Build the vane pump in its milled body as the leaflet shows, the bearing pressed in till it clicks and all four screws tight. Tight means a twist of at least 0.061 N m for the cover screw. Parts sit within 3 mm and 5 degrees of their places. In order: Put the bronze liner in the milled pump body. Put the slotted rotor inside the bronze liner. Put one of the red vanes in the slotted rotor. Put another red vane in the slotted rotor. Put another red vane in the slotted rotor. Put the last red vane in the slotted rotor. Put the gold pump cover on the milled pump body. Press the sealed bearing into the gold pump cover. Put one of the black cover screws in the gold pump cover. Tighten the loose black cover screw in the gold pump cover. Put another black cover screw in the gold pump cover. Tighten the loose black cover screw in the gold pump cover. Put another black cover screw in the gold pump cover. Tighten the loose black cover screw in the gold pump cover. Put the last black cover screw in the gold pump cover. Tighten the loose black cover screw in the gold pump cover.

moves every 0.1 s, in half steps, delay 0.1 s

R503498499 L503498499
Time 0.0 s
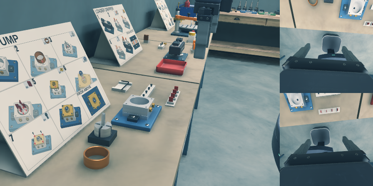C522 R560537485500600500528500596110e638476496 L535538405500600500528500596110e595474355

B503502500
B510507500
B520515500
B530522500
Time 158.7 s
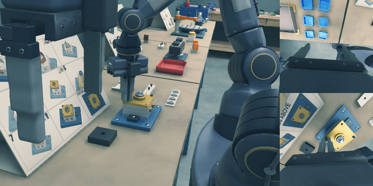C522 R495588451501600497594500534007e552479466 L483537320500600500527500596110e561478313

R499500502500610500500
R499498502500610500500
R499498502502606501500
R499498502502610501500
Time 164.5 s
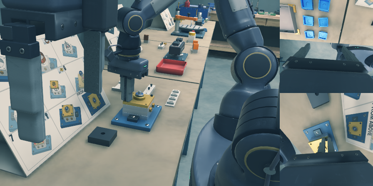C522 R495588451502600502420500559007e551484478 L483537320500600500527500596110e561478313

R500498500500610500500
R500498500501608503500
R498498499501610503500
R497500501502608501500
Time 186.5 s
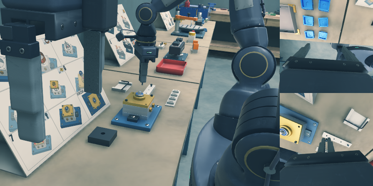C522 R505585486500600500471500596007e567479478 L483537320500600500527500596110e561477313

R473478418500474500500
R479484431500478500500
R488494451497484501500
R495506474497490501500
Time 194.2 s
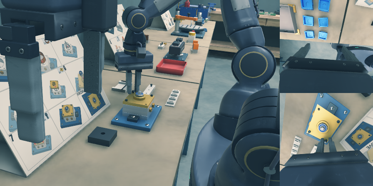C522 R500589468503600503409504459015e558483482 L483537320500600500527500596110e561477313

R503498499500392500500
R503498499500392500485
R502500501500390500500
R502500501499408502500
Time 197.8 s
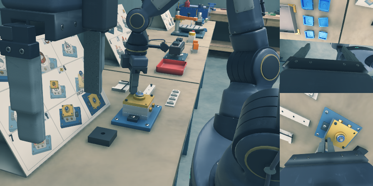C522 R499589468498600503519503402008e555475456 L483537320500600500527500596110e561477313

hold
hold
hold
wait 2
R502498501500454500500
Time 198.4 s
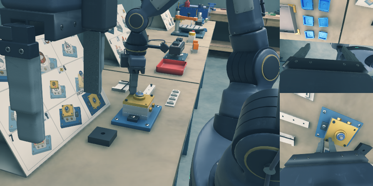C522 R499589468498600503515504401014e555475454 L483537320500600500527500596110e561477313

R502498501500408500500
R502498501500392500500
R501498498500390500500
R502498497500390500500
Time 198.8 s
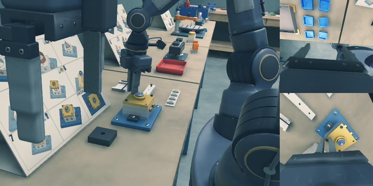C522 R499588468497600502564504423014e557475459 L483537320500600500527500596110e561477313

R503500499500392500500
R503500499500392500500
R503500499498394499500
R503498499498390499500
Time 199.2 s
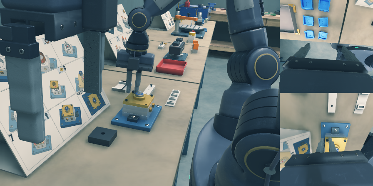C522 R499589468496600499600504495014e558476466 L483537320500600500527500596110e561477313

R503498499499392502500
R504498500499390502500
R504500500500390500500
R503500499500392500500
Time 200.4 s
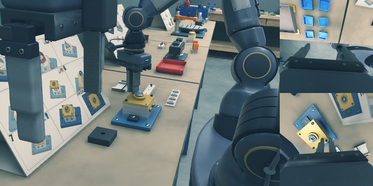C522 R500588468504600499424504565014e558481478 L483537320500600500527500596110e561477313

R502498501499390502500
R502498501499394502500
R502498501500392500500
R502500501500390500500
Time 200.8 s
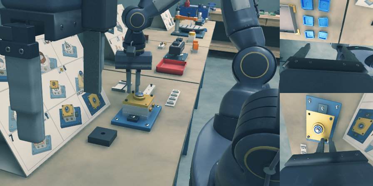C522 R500588468503600502402504478014e558483482 L483537320500600500527500596110e561477313

R502500501500392500500
R502498501500392500500
R503498499499392502486
R503500499499392502500
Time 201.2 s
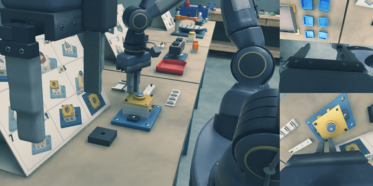C522 R499588468501600504441504419014e559484484 L483537320500600500527500596110e561477313

R502500501500406500500
R500498500500482500500
R500498500500566500500
R502498501502604501500
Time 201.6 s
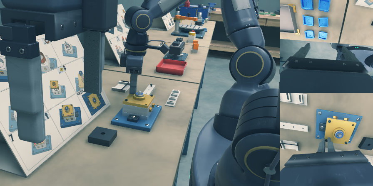C522 R499589468499600504491504400008e560485487 L483537320500600500527500596110e561477313

R502498501502610501500
R502498501500610500500
R503498499500608500500
R503498499502608501500
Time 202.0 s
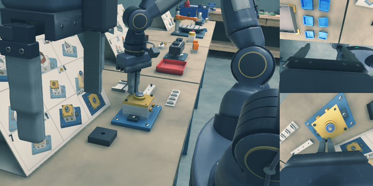C522 R500589468502600503422504438007e559483483 L483537320500600500527500596110e561477313

R503498499502608501500
R503498499500608500500
R503498499500610500500
R502498497500608500500
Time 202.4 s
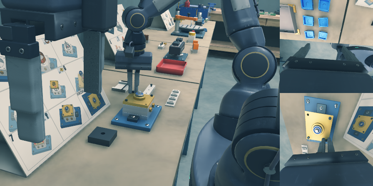C522 R500589468504600501401504515007e558482480 L483537320500600500527500596110e561477313

R502498497500608500500
R501498498500610500500
R499498497500608500500
R498498499500608500500
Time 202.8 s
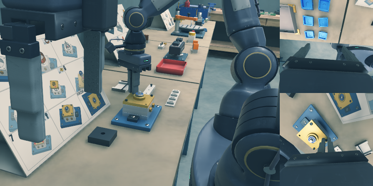C522 R500589468504600498444504583007e558481477 L483537320500600500527500596110e561477313

R498498499500608500500
R498498499502610501500
R498498499501610503500
R498498499501608503500
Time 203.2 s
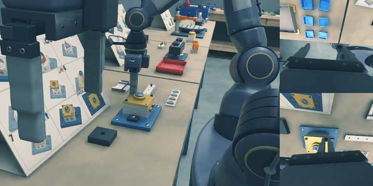C522 R500589468501600496533503594007e558479473 L483537320500600500527500596110e561477313

R497498501499608502500
R497498501499608502500
R497498501500610500500
R497498501502610501500
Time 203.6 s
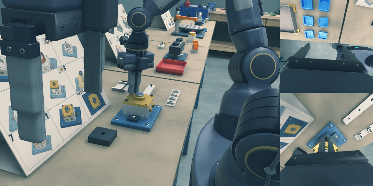C522 R499589468498600496587503550007e559477470 L483537320500600500527500596110e561477313

R497498501502610501500
R497500501501610503500
R497500501501608503500
R498500503501610503500
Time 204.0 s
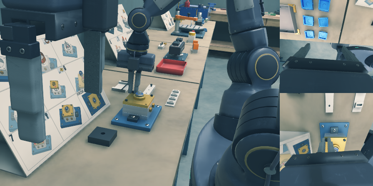C522 R499589468497600500595503470007e558476464 L483537320500600500527500596110e561477313

R498498503499610502500
R498498503501608503500
R499498502502602501514
R499498502502562501507
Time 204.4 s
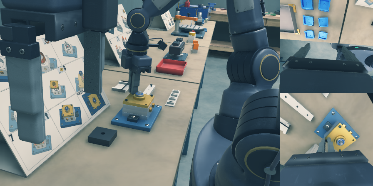C522 R499589468497600502541503409007e556475457 L483537320500600500527500596110e561477313

hold
hold
R499498502
hold
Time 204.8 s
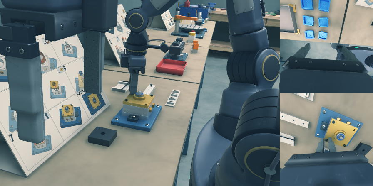C522 R499589468498600503515504401014e555475453 L483537320500600500527500596110e561477313

R502500501500500500500
hold
hold
hold
R504498500500454500500
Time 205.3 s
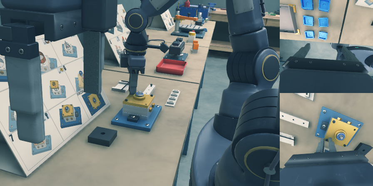C522 R499589468498600503515504401014e554475453 L483537320500600500527500596110e561477313

R504498500500408500500
R503498499499392502500
R501498498500392500500
R501498498500390500500
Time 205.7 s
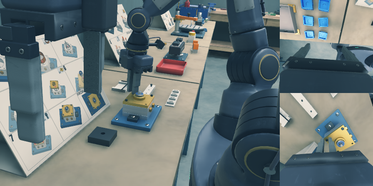C522 R499589468496600501572504430014e557475459 L483537320500600500527500596110e561477313

R500498500500392500500
R502498501500392500500
R503500499500392500500
R503498499500394500500
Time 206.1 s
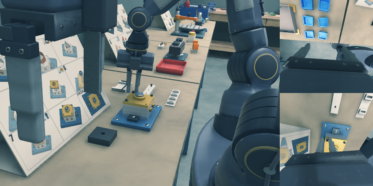C522 R499588468497600498600504507014e558476466 L483537320500600500527500596110e561477313

R503498499500394500500
R503498499498390499500
R504498500498390499500
R504500500500390500500
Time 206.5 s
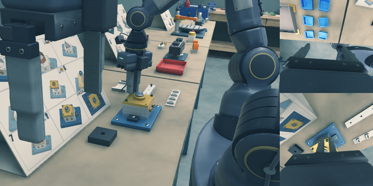C522 R499588468499600496564504577014e558478471 L483537320500600500527500596110e561477313

R504500500500392500500
R504500500500392500500
R504498500500390500500
R503498499500390500500
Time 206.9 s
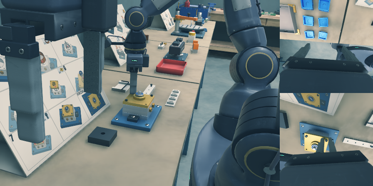C522 R499588468503600497486504599014e558479475 L483537320500600500527500596110e561477313

R503500499500392500500
R504500500500392500500
R504500500500390500500
R502500501500392500500
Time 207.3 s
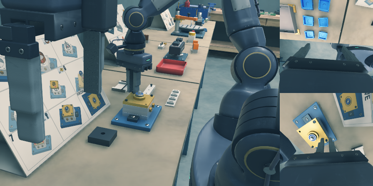C522 R500588468504600500418504557014e558481478 L483537320500600500527500596110e561477313

R502500501500392500500
R502500501500392500500
R503500502500390500500
R502498501499392502500
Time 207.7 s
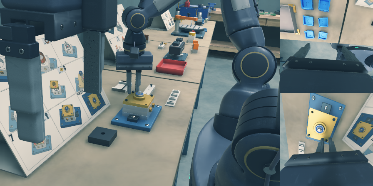C522 R500589468503600503405504469015e558483482 L483537320500600500527500596110e561477313

R502498501500390500500
R502500501500394500500
R500500500500392500486
R501498498500392500500
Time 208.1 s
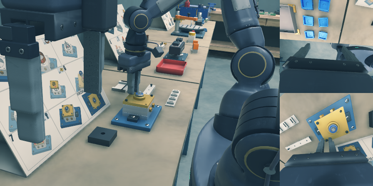C522 R500589468500600504450504414014e559483484 L483537320500600500527500596110e561477313

R501498498500408500500
R502498501500482500500
R502498501500564500500
R503498502500602500500
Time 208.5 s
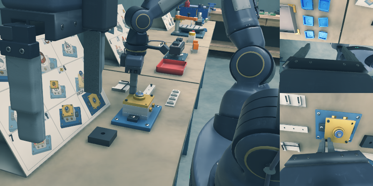C522 R499589468499600504483504402008e560484486 L483537320500600500527500596110e561477313

R504498500500610500500
R504498500500610500500
R504498500500608500500
R504498500500608500500
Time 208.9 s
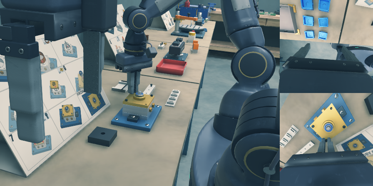C522 R500589468502600503411503455007e559483482 L483537320500600500527500596110e561477313

R504498500501608498500
R503498499501610498500
R504498498500608500500
R502498497500606500500
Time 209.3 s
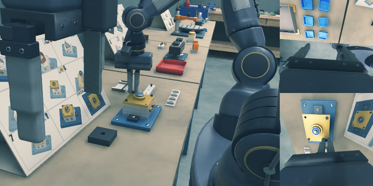C522 R500589468504600500406504535007e558481479 L483537320500600500527500596110e561477313

R502498497500610500500
R503498495500608500500
R502498497500610500500
R502498497500610500500
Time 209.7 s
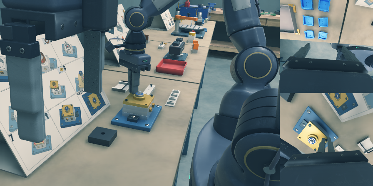C522 R500589468503600498453503588007e558480477 L483537320500600500527500596110e561477313

R502498497500606500500
R501498498498610499500
R501496498497608501500
R500496500499608502500
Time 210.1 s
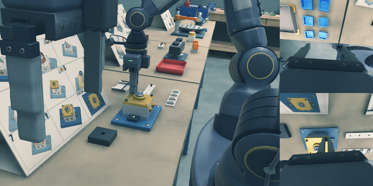C522 R500589468501600496533503594007e558479473 L483537320500600500527500596110e561477313

R498498499500608500500
R498498499500608500500
R497498501502608501500
R497498501502608501500
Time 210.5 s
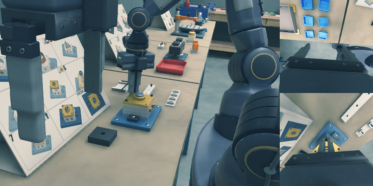C522 R499589468498600497592503540007e558477469 L483537320500600500527500596110e561477313

R497498501499608502500
R497498501501608503500
R499498502502608501500e496494479
R499498502502608501500
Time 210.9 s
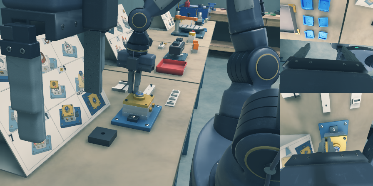C522 R499589468497600500592503460007e558476464 L483537320500600500527500596110e561477313

R499498502499610502500
R501498503501608503500
R501498503502602501515
R501498503502564501507
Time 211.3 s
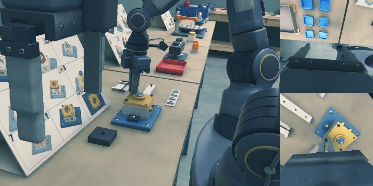C522 R499589468497600503533503406007e556475458 L483537320500600500527500596110e561477313

hold
hold
R502498501500500500500
hold
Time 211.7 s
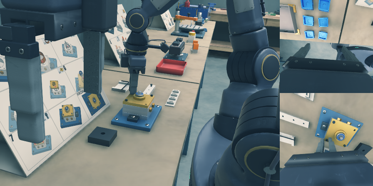C522 R499589468498600503515504401014e555475455 L483537320500600500527500596110e561477313

hold
hold
R503498499500454500500
R503498499500408500500
R502498501500392500500
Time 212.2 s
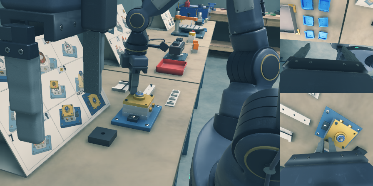C522 R499588468497600503537504407014e556475456 L483537320500600500527500596110e561477313

R502498501500390500500
R501500498500394500500
R501500498500390500500
R503500499500392500500
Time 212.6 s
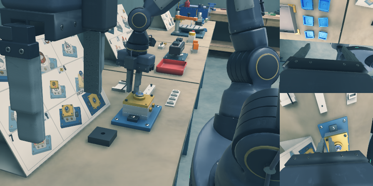C522 R499589468496600500594504465014e558476463 L483537320500600500527500596110e561477313

R503500499498392499500
R503498499498390499500
R503498499499394502500
R505500499499392502500
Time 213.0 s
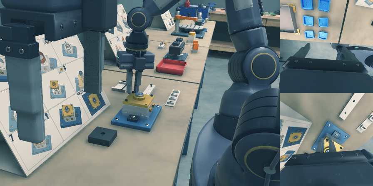C522 R499589468498600497589503545014e558477469 L483537320500600500527500596110e561477313

R505500499500392500500
R503500499500392500500
R503498499500392500500
R502498501500392500500
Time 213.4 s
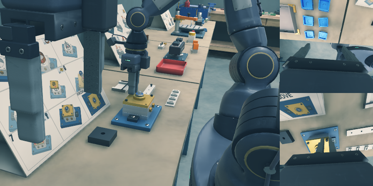C522 R499589467501600496527504596014e558479473 L483537320500600500527500596110e561477313

R502498501500392500500
R503498502500392500500
R504500500500392500500
R504500500500392500500
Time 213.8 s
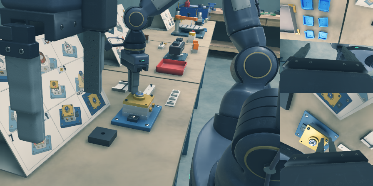C522 R500588468504600498448504585014e558480477 L483537320500600500527500596110e561477313

R502498501500390500500
R502498501500392500500
R502498501500392500500
R502498501499392502500
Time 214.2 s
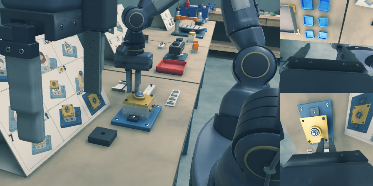C522 R500588468504600501402504520014e558482480 L483537320500600500527500596110e561477313

R502500501499390502500
R502500501500390500500
R502500501500392500500
R502500501500392500500
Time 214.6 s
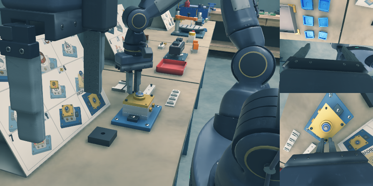C522 R500589468502600503419504441014e558483483 L483537320500600500527500596110e561477313

R502498501500392500486
R503498499500392500500
R503498499499408502500
R500500500499482502500
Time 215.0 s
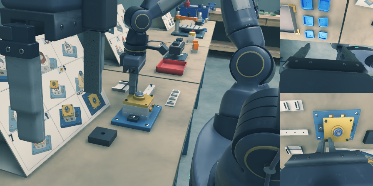C522 R499589468499600504495504400007e561485487 L483537320500600500527500596110e561477313

R502500501500566500500
R502500501500604500500
R502500501500612500500
R502500501500608500500
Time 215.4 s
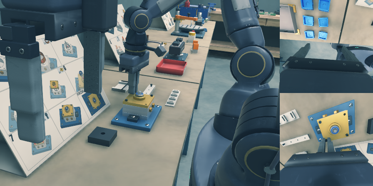C522 R499589468501600504445503417007e560484485 L483537320500600500527500596110e561477313

R504498500502608501500
R503498499502608501500
R504498498500608500500
R504498498500610500500
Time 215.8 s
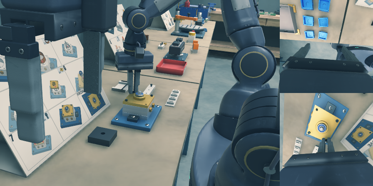C522 R500589468503600502400503495007e558482481 L483537320500600500527500596110e561477313

R504498498498608499500
R502498497498608499500
R502498497500608500500
R500498496500608500500
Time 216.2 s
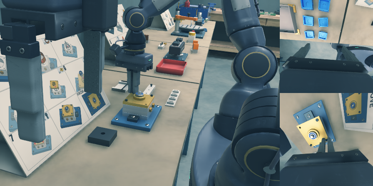C522 R500589468503600499428503569007e558481478 L483537320500600500527500596110e561477313

R500498496500610500500
R499498495498610499500
R499498495498608499500
R499498495499608502500
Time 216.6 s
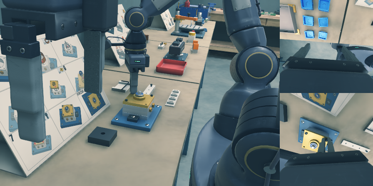C522 R500589468503600497492503600007e558480475 L483537320500600500527500596110e561477313

R499498497501608503500
R499498497499608502500
R498498499499606502500
R498496499499610502500
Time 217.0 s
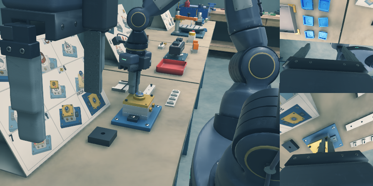C522 R499589468499600496568503573007e558478472 L483537320500600500527500596110e561477313

R498496499499608502500
R497496501500610500500
R497496501502606501500
R499496502501608503500
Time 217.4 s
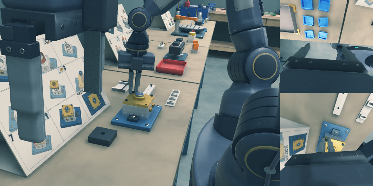C522 R499589468498600498600502499007e558477467 L483537320500600500527500596110e561477313

R498496503501608503500
R499498502502608501500
R501498503502610501500
R501498503501606503500e493498473
